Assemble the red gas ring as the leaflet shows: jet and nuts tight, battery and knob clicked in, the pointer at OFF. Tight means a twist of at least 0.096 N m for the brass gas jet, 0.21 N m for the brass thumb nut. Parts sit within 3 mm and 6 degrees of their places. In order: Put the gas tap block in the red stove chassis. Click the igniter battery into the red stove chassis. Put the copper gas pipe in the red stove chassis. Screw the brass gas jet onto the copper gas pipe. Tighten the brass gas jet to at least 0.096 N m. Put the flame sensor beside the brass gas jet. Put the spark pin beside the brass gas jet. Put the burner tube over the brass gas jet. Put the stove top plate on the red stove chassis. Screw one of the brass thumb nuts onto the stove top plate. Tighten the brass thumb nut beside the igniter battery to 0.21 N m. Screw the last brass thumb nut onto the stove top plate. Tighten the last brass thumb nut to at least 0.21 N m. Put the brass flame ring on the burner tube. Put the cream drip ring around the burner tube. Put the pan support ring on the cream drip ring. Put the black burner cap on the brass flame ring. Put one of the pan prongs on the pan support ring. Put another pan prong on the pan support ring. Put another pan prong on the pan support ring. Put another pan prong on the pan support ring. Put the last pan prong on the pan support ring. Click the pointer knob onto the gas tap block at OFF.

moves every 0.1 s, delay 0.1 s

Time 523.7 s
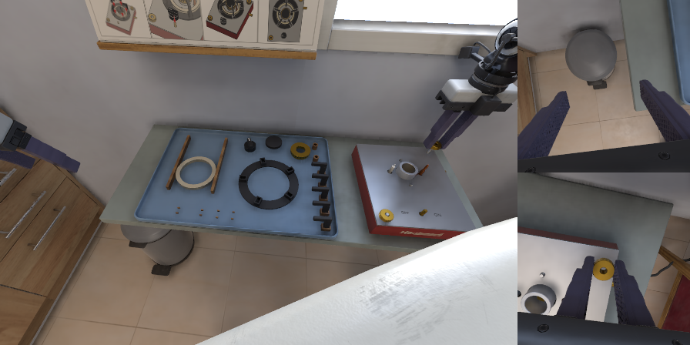C552 R617611357500600500600500494026e627538283 L388597330503595531599500490093e373531236 E480552

hold
R500501500
R500502500
hold
R500502500
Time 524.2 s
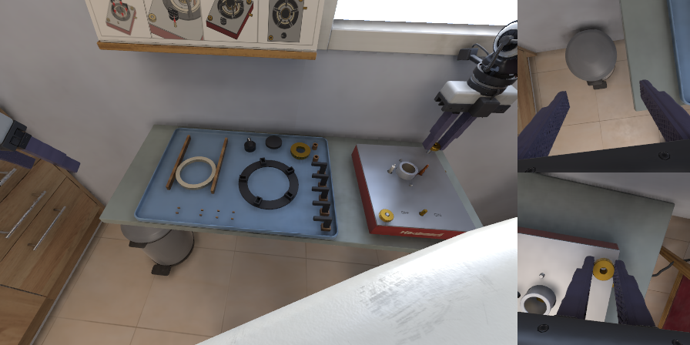C552 R617612357500600500600500494026e627538283 L388597330503595531599500490093e373531236 E480552

R500502500
R500502500
R500502500
R500502500
hold
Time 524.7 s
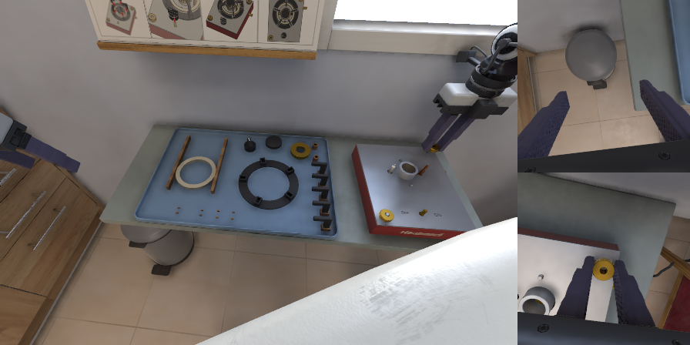C552 R617613357500600500600500494026e627538283 L388597330503595531599500490093e373531236 E480552

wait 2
R500500500
R500501500
R500502500
R500502500
R500502500
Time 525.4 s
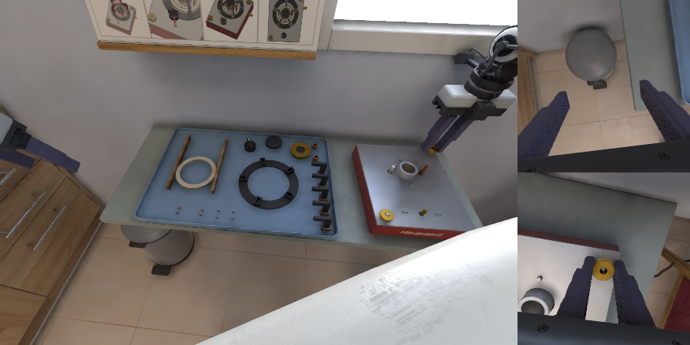C552 R617614357500600500600500494026e627539283 L388597330503595531599500490093e373531236 E480552

R500502500
R500502500
hold
R500501500500500500505
R500501500
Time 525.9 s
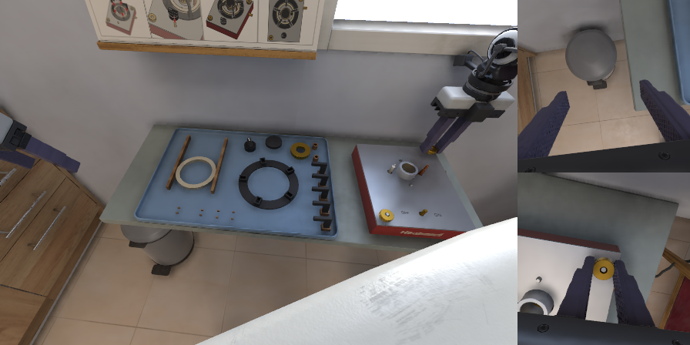C552 R617615357500600500600500494025e627539283 L388597330503595531599500490093e373531236 E480552

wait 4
R500503500
R500503500500502500500
R500504500500512500500
R500504500500524500500
R500504500500535500500
R500504500500543500500
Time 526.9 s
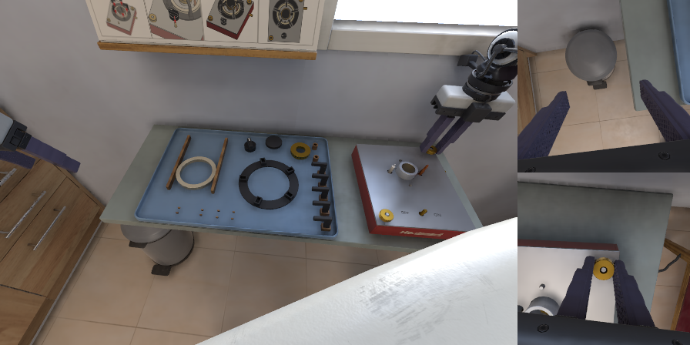C552 R617615357500600501597500476025e627539283 L388597330503595531599500490093e373531236 E480552

R500504500500547500500
R500504500500548500500
R500504500500548500500e500497501
R499504500500548500500
R499504500500548500500
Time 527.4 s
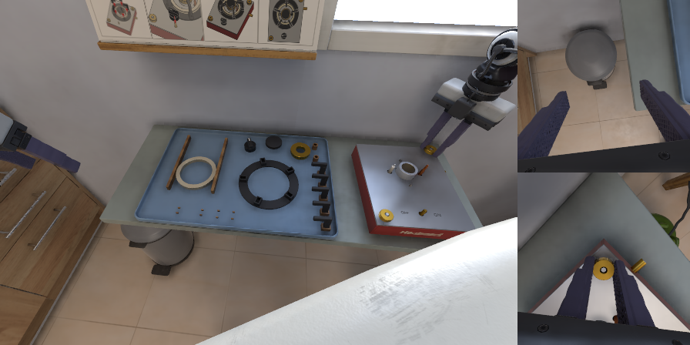C552 R617616357501600500537500407025e627539284 L388598330503595531599500490093e373531236 E480552

R499503501500548500500
R499503501500548501500
R499503501500548501500
R499503501500547500500
R499503502500546500500
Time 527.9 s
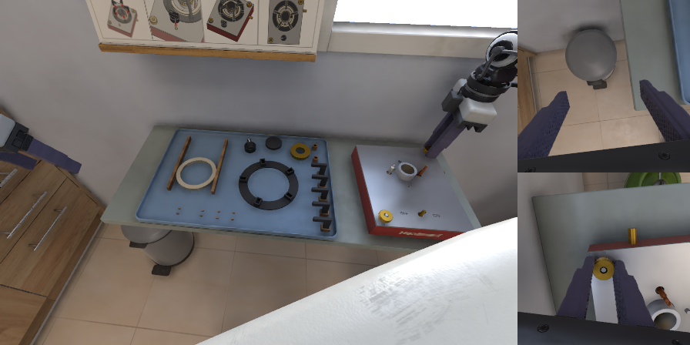C552 R617616357500600499450500413025e627539284 L388598330503595531599500490093e373531236 E480552

R499503502500540500500
R499503502501531500500
R499503502501518500500
hold
hold
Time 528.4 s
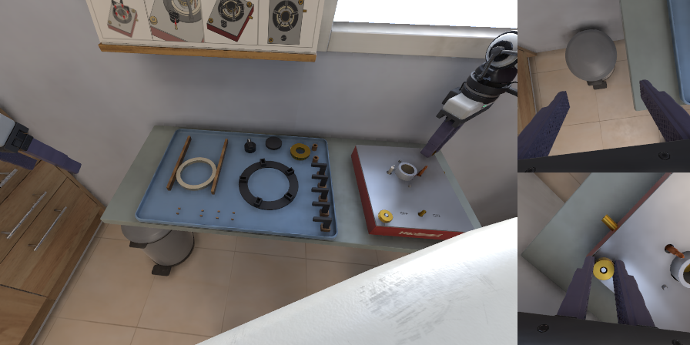C552 R617616357500600499412500452025e627539284 L388598330503595531599500490093e373531236 E480552

R500503502500500500514
R500503502500500500510
hold
hold
hold
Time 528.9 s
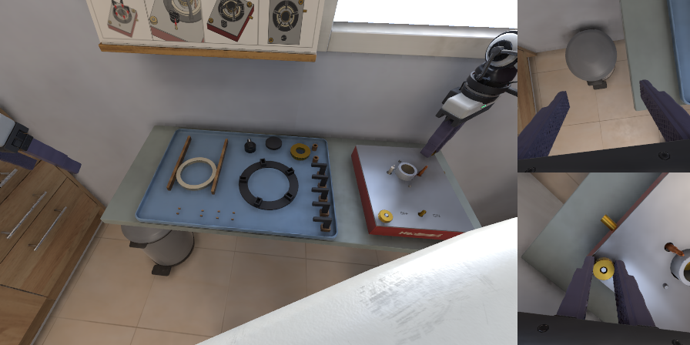C552 R617616357500600499412500452035e626540284 L388598330503595531599500490093e373531236 E480552

hold
hold
hold
R500500500500488500500
R500500500500474500500
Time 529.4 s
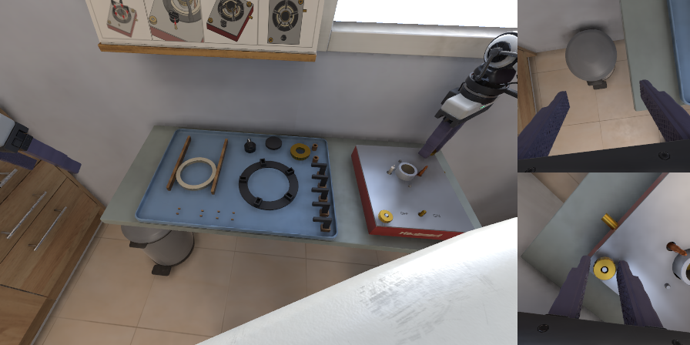C552 R617617357500600499416500446035e626540284 L388598330503595531599500490093e373531236 E480552

R500500500500464500500
R500500500500457500500
R500500500500453500500
R500500500500452500500
R500500500500453500500
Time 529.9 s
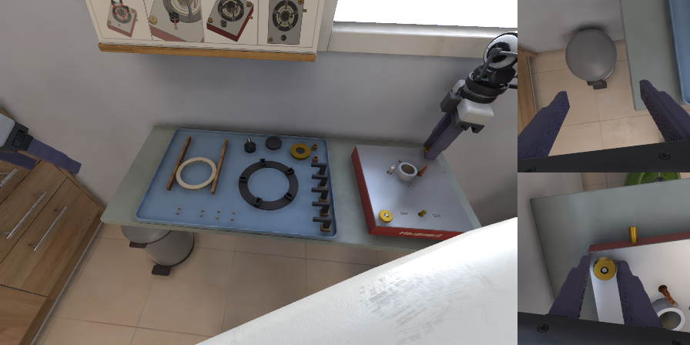C552 R617617357501600500472500404035e626540284 L388598330503595531599500490093e373531236 E480552

R500500500500453500500
R500500500500452500500
R500500500500452500500
R500500500500453500500
R500500500499453500500
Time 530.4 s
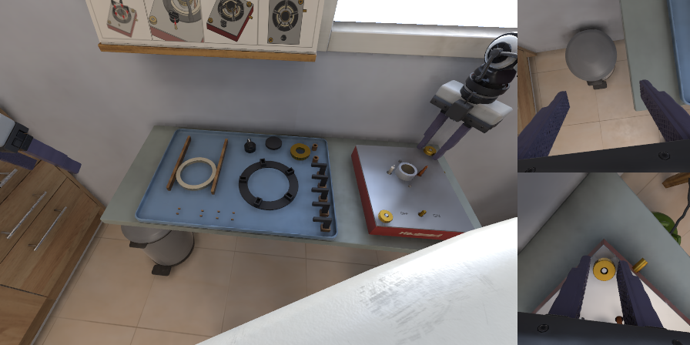C552 R617617357500600501565500424035e627540283 L388598330503595531599500490093e373531236 E480552

R500500500499453500500
R500501500500454500500
R500500500500460500500
R500500500500469500500
R500500500500483500500
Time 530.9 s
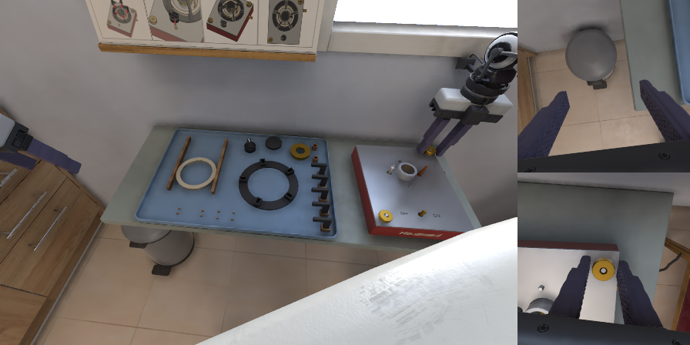C552 R617616357500600500599500487035e626540283 L388598330503595531599500490093e373531236 E480552

hold
hold
R500500500500500500494
hold
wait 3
R500500500500500500494
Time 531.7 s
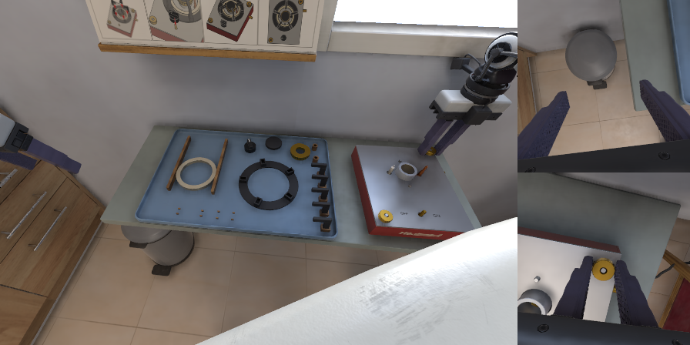C552 R617617357500600500600500496029e627540283 L388598330503595531599500490093e373531236 E480552

hold
R500500500500500500494
hold
R500500500500500500494
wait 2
R500500500500512500500
R500500500500526500500
R500500500500537500500
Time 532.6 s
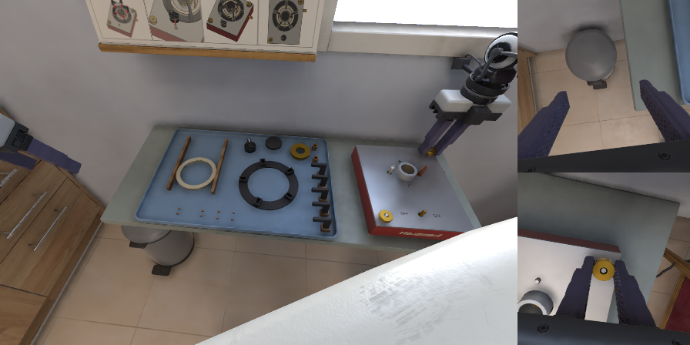C552 R617617357500600500599500483027e627540283 L388598330503595531599500490093e373531236 E480552

R500500500500543500500
R500500500500546500500
R500500500500548500500
R500500501500548500500
R500500501500547500500
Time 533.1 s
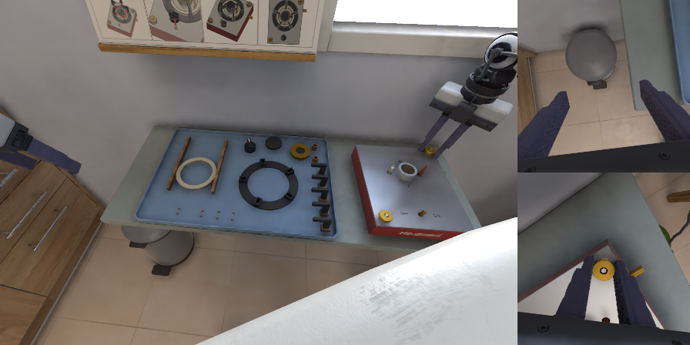C552 R617617357500600500561500421027e627540283 L388598330503595531599500490093e373531236 E480552

R500500501500547500500
R500500501500548500500
R500500501500548500500
R500500501500548500500
R500500501500547500500
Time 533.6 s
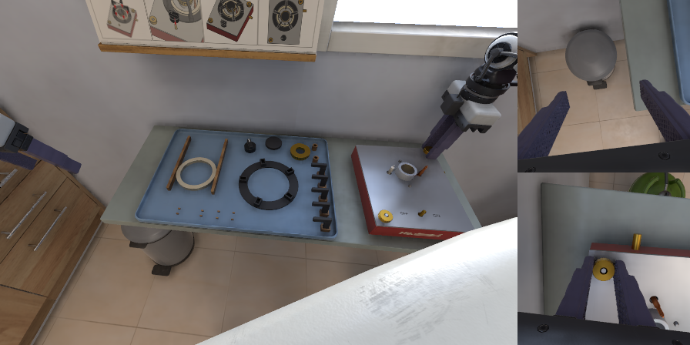C552 R617617357500600499467499406027e626540283 L388598330503595531599500490093e373531236 E480552

R500500501500546500500e500497501
R500500502500540500500
R500500502500531500500
R500500502501517500500
hold
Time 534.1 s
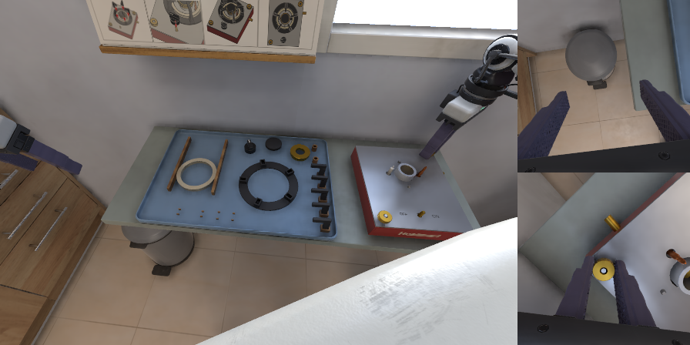C552 R617617357500600499413499451027e626540284 L388599330503595531599500490093e373532236 E480552

hold
R500500502500500499515
R500500502500500499508
R500500502501499500500
hold
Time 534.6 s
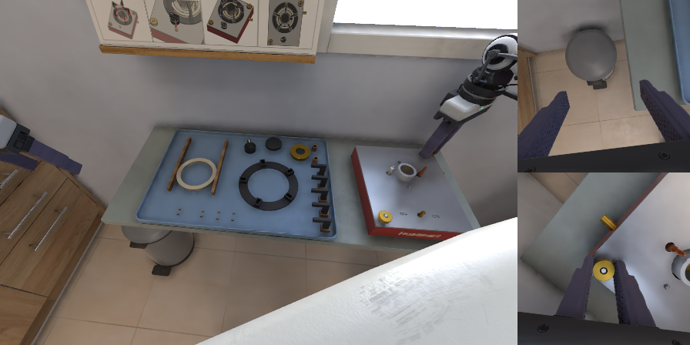C552 R617617357500600499412500453035e626541284 L388599330503595531599500490093e373532236 E480552

hold
hold
hold
hold
R500500500500488500500
R500500500500475500500
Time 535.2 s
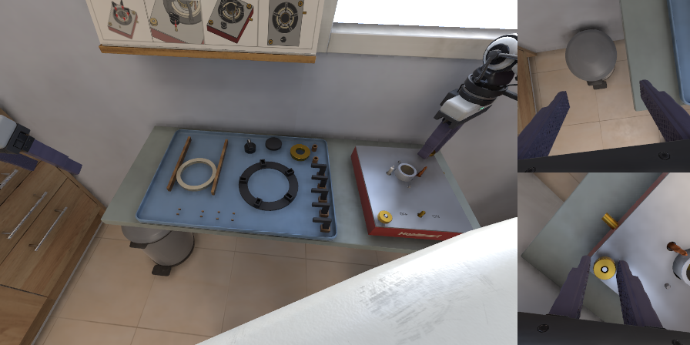C552 R617617357500600500413500450035e626540284 L388599330503595531599500490093e373532236 E480552

R500500500500464500500
R500500500500456500500
R500500500500453500500
R500500500500453500500
R500500500500453500500
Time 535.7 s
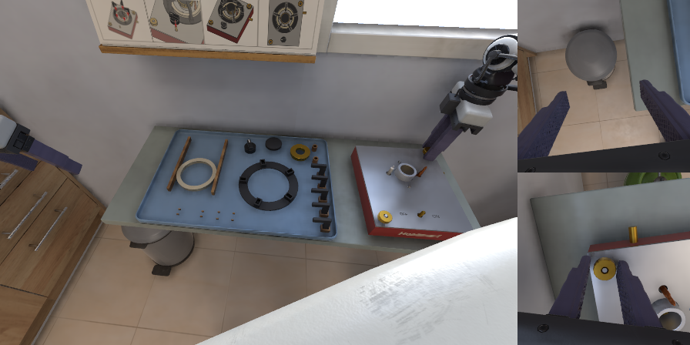C552 R617617357500600500480500402035e626541283 L388599330503595531599500490093e373532236 E480552

R500500500500452500500
R500500500500452500500
R500500500500453500500
R500500500500453500500
R500499500500453500500
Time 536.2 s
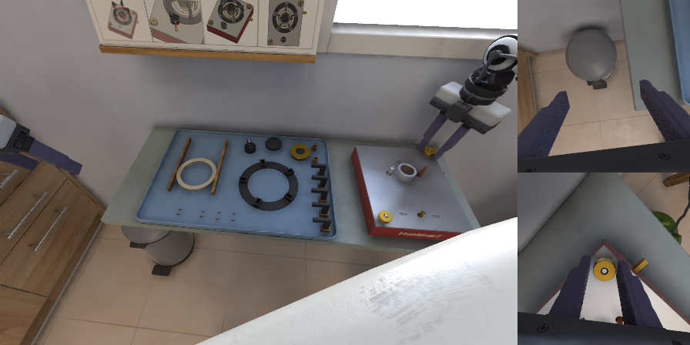C552 R617617357500600500558500418035e627541283 L388599330503595531599500490093e373532236 E480552

R500499500500453500500
R500500500500454499500
R500501500500460499500
R500500500500469500500
R500500500500483500500
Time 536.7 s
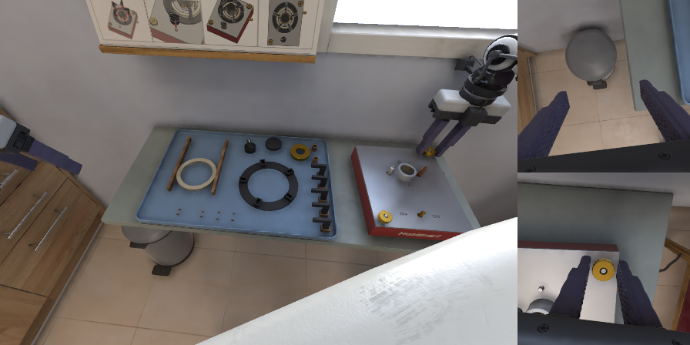C552 R617617357500600501599500486035e627541283 L388599330503595531599500490093e373532236 E480552

hold
hold
R500500500500500500494
hold
hold
R500500500500500500494
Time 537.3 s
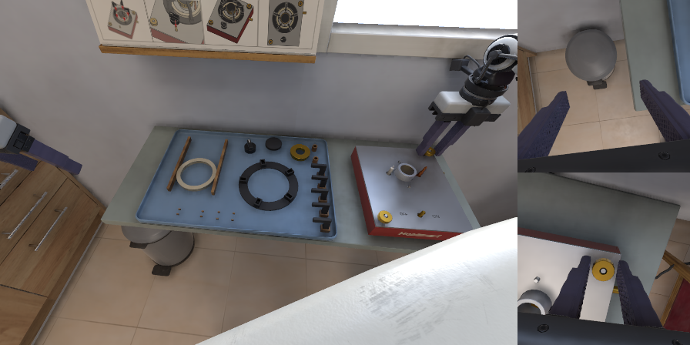C552 R617617357500600501600500496029e627541283 L388599330503595531599500490093e373532236 E480552

hold
R500500500500500500494
hold
R500500500500500500494
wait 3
R500500500500502500500
R500500500500512500500
R500500500500524500500
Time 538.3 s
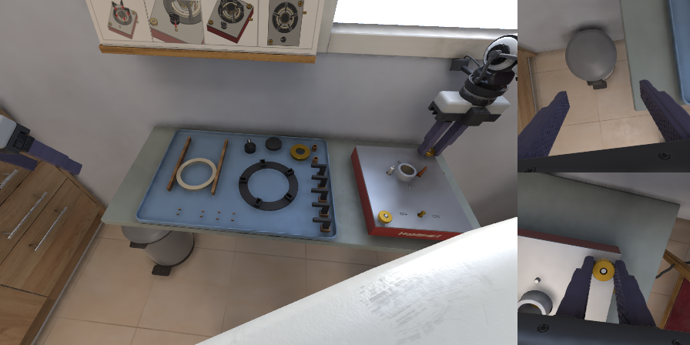C552 R617617357500600501599500488027e627541283 L388599330503595531599500490093e373532236 E480552

R500500500500536500500
R500500500500544500500
R500500500500547500500
R500500500500547500500
R500500500500547500500
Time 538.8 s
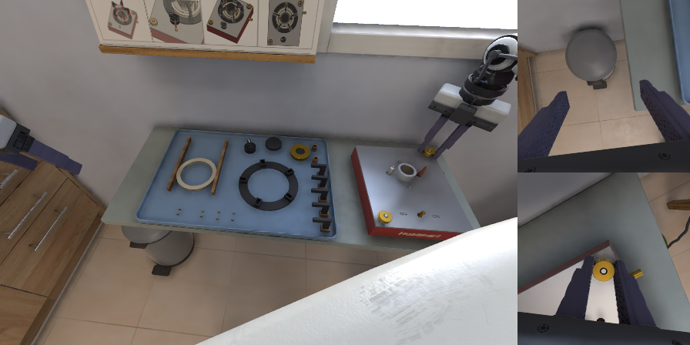C552 R617617357501600500568500427027e626541283 L388599330503595531599500490093e373532236 E480552

R500500500500548500500
R499500500500548500500
R499500501500547500500
R499500501500547501500
R499500501500548501500
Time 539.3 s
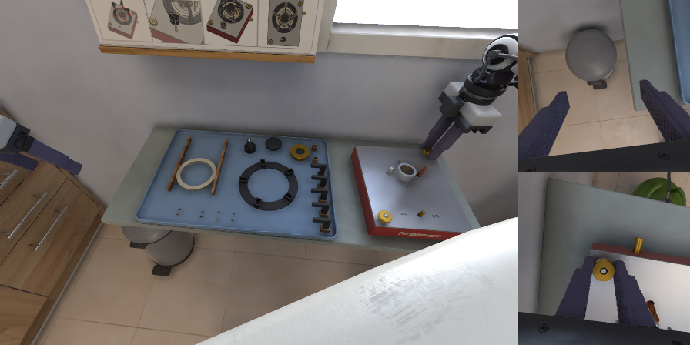C552 R617617357500600499476499403027e626541284 L388599330503595531599500490093e373532236 E480552

R499500501500548500500
R499500502501546500500
R500500502501539500500
R500500502501530500500e501496501
R500500502501517500500
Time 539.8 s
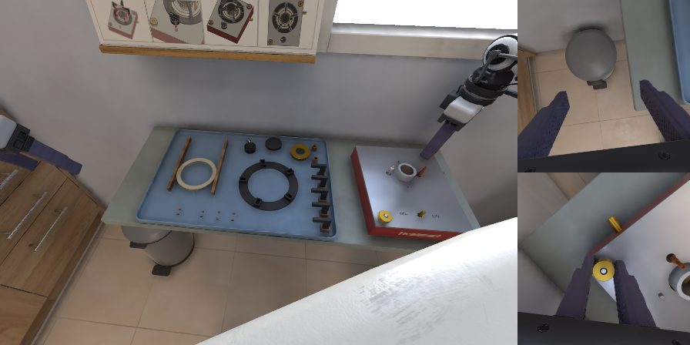C552 R617618357500600499415499447027e626541284 L388599330503595531599500490093e373532236 E480552

R500500503501506500500
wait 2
R500500503501500500515
R500500503501500500508
hold
R500500503501499500500
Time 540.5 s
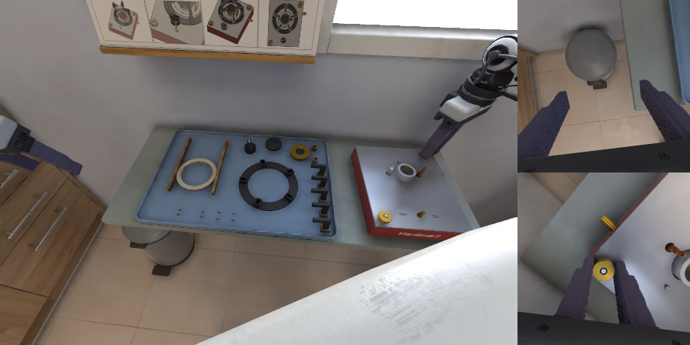C552 R617618357500600499412500453035e626541284 L388599330503595531599500490093e373532236 E480552

hold
hold
hold
hold
hold
R500500499500488500500
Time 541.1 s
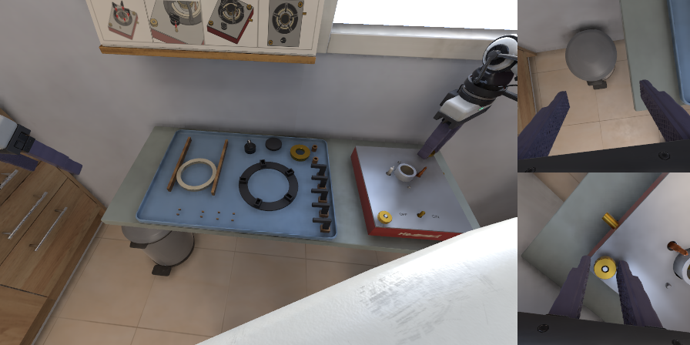C552 R617618358500600500412500452035e626541284 L388599330503595531599500490093e373532236 E480552

R500500499500475500500
R500500500500464500500
R500500500500456500500
R500500500500453500500
R500500500500453500500
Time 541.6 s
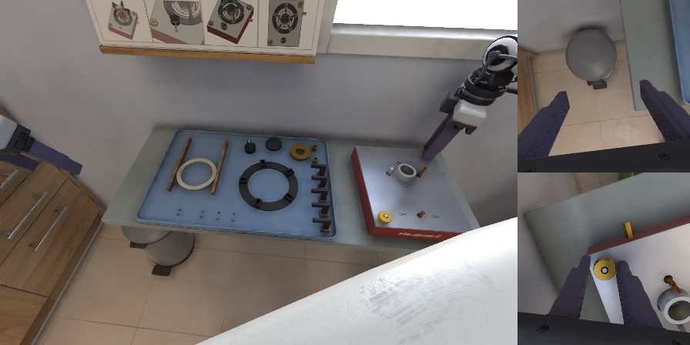C552 R617618357500600500455500411035e626541283 L388599330503595531599500490093e373532236 E480552

R500500500500453500500
R500500500500452500500
R500500500500452500500
R500500500500453500500
R500500500500453500500
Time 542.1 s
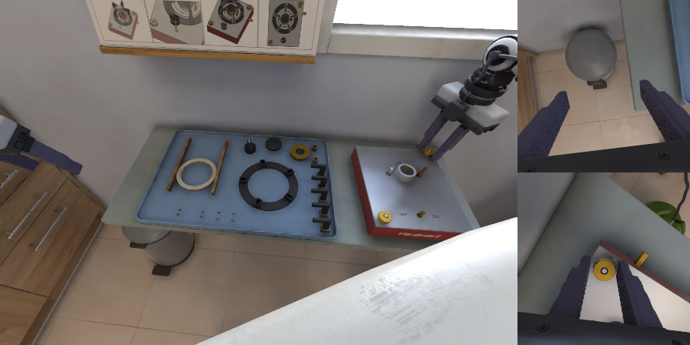C552 R617618357500600500542500409035e626541283 L388599330503595531599500490093e373532236 E480552

R500500500500452500500
R500500500500452500500
R500500500500454499500
R500500500500461499500
R500500500500470500500
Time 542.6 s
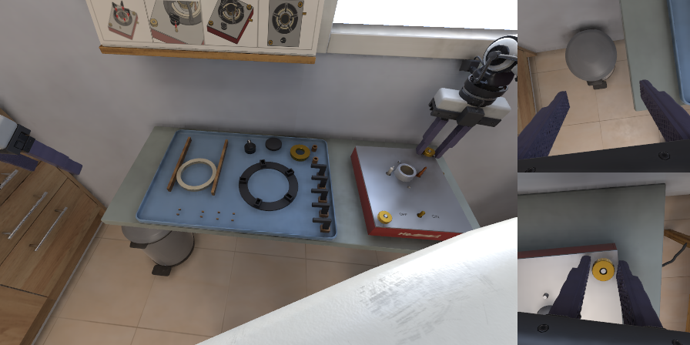C552 R617618357500600500597500475035e626541283 L388599330503595531599500490093e373532236 E480552

R500500500500483500500
hold
hold
R500500500500500500494
hold
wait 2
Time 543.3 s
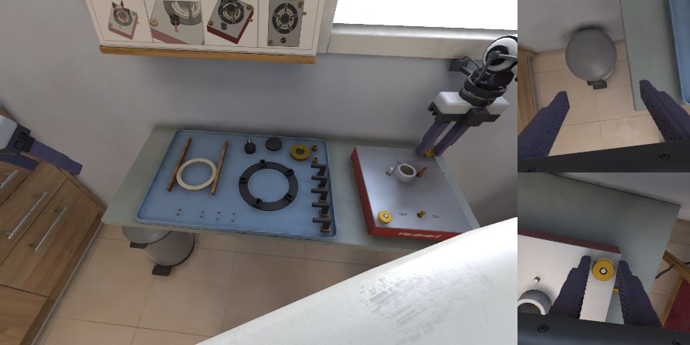C552 R617618357500600500600500496035e627541283 L388599330503595531599500490093e373532236 E480552

hold
R500500500500500500494
hold
R500500500500500500494
hold
R500500500500500500494
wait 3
R500500500500502500500
R500500500500512500500
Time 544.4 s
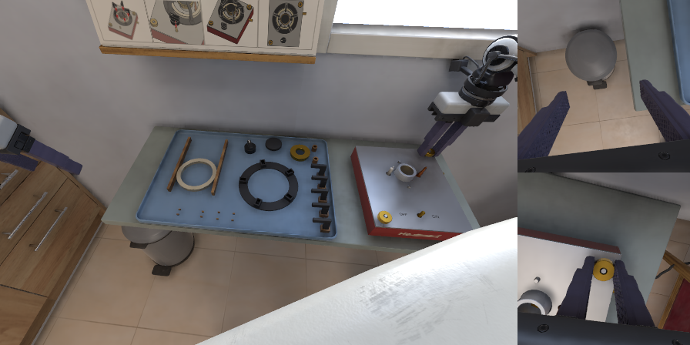C552 R617618357500600500600500496025e626541283 L388599330503595531599500490093e373532236 E480552

R500500500500524500500
R500501500500536500500
R500500500500544500500
R500500500500547500500
R500500500500547500500
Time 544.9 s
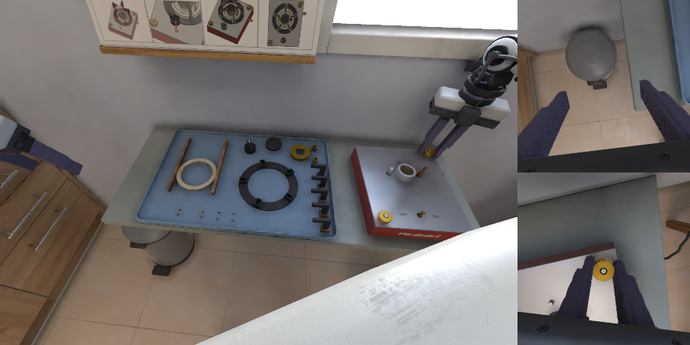C552 R617618357501600500585500447025e626541283 L388599330503595531599500490093e373532236 E480552

R499500500500547500500
R499500500500548500500
R499500500500548500500
R499500500500547500500
R499500501500547500500
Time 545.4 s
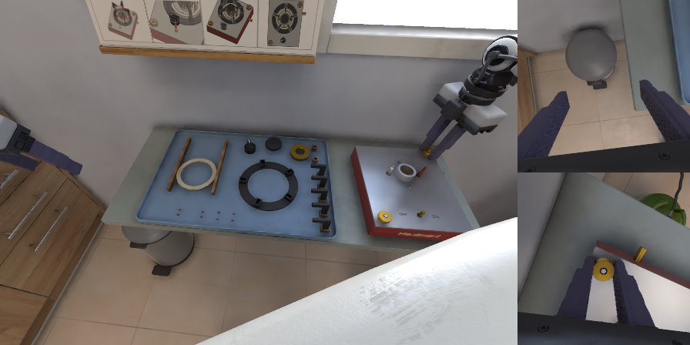C552 R617618357501600500502500400025e626541283 L388599330503595531599500490093e373532236 E480552

R499500501500548500500
R499500501501548500500
R499500501501546500500
R499500502501539500500
R499500502501530500500
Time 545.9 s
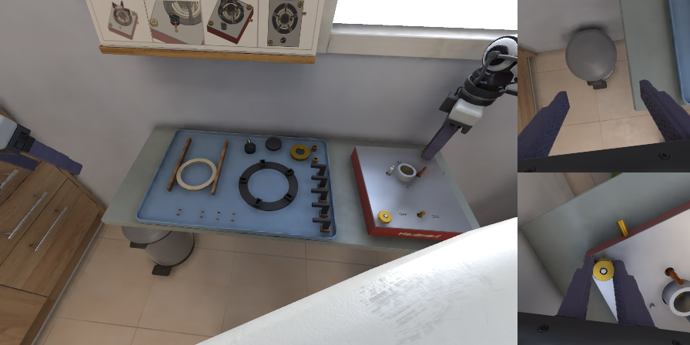C552 R617618357500600499430500429025e626542283 L388599330503595531599500490093e373532236 E480552

R499500502501517500500
R500500502501506500500
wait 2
R500500502501499500514
R500500502501499500510
hold
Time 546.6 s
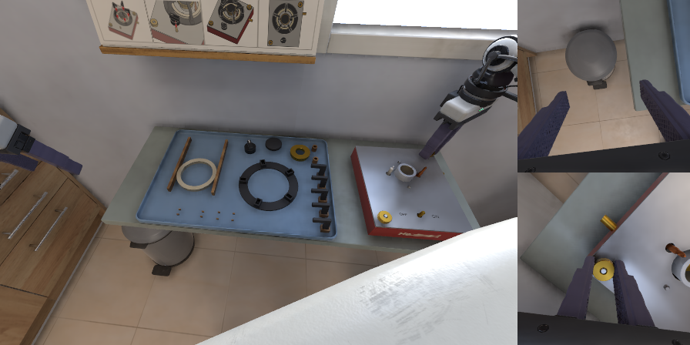C552 R617618357500600499412500452025e626542283 L388599330503595531599500490093e373532236 E480552

hold
hold
R500500501500500500500
hold
hold
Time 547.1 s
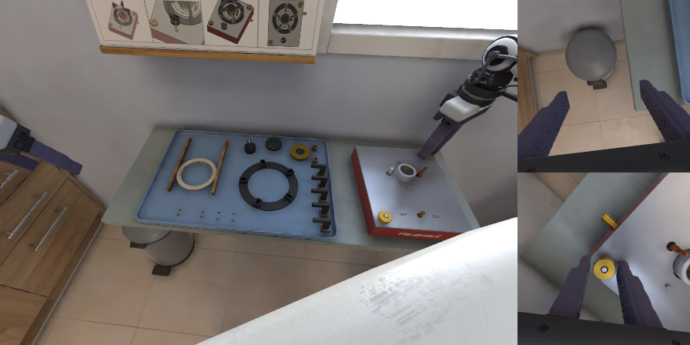C552 R617618357500600500412500452035e626542284 L388599330503595531599500490093e373532236 E480552

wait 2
R500500500500488500500
R500500500500474500500
R500500500500463500500
R500500500500457500500
R500500500500454500500
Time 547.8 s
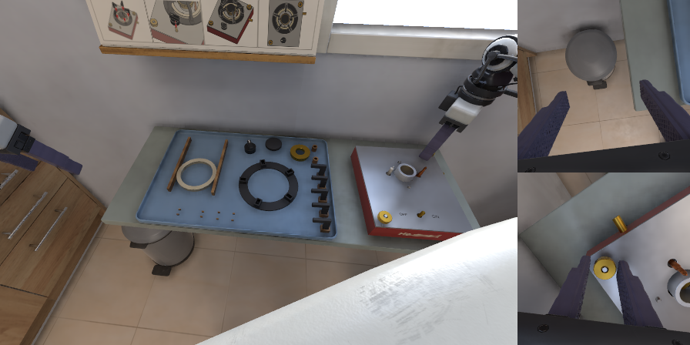C552 R617618358500600500440500420035e626542284 L388599330503595531599500490093e373532236 E480552

R500500500500452500500
R501500499500452500500
R501500499500453500500
R500500500500453500500
R500500501500452500500
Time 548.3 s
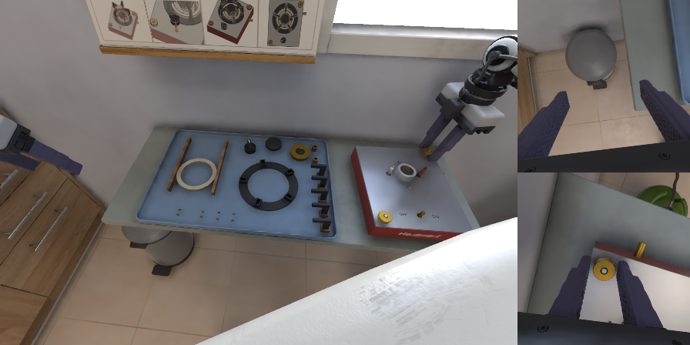C552 R617618357500600500516500401035e626542283 L388599330503595531599500490093e373532236 E480552

R500500500500452500500
R500500500500453500500
R500500500500453500500
R500500500500454500500
R499500500500461500500
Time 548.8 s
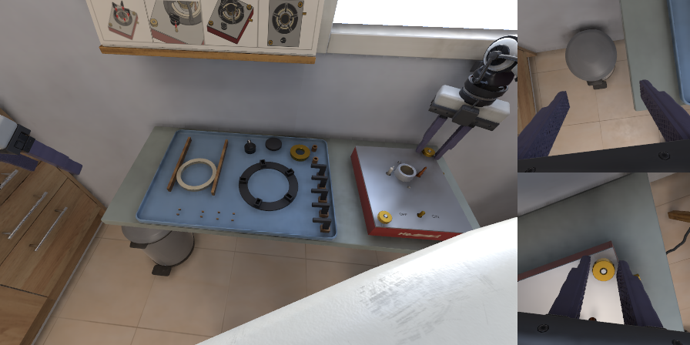C552 R617618357500600500591500460035e626542283 L388599330503595531599500490093e373532236 E480552

R500500500500470499500
R500500500500483499500
R500500500500494500500
hold
hold
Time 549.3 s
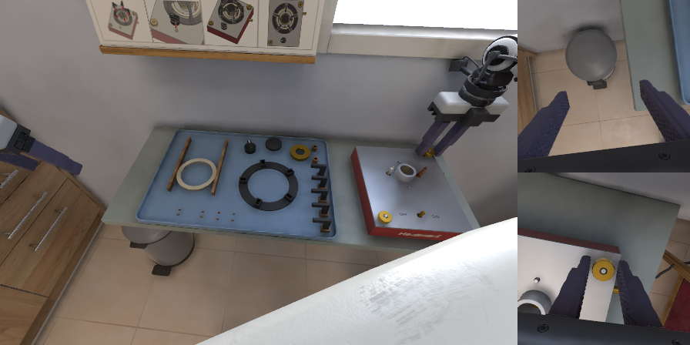C552 R617618357500600500600500496035e626542283 L388599330503595531599500490093e373532236 E480552

R500500500500501500494
hold
R500500500500500500500
hold
R500500500500500500494
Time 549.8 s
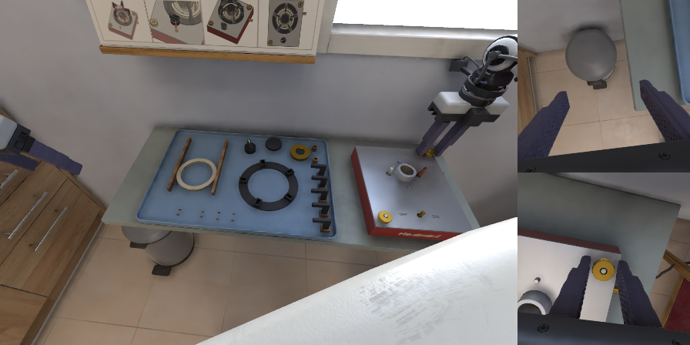C552 R617618357500600500600500496029e626542283 L388599330503595531599500490093e373532236 E480552

hold
R500500500500500500494
hold
R500500500500500500494
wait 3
R500501500500502500500
R500501500500512500500
R500501500500524500500
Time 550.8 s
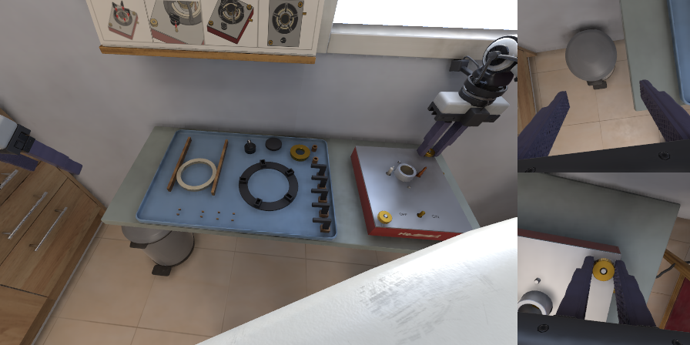C552 R617618357500600500600500492027e626542283 L388599330503595531599500490093e373532236 E480552

R500501500500536500500
R500501500500544500500
R500501500500546500500
R500501500500547500500
R499501500500548500500
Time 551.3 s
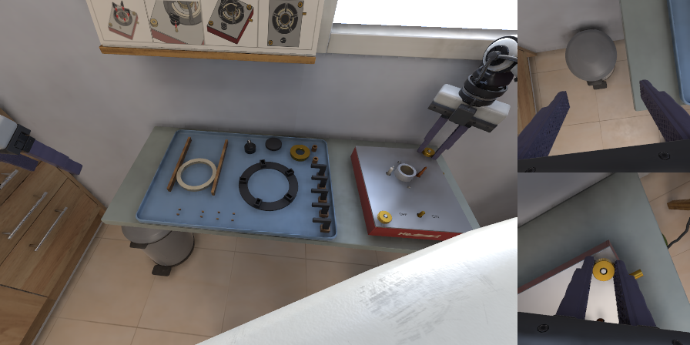C552 R617618357500600500561500421027e626542283 L388599330503595531599500490093e373532236 E480552

R499501500500548500500
R499500500500547500500
R499500501500547500500
R499500501500547501500
R499500501500548501500
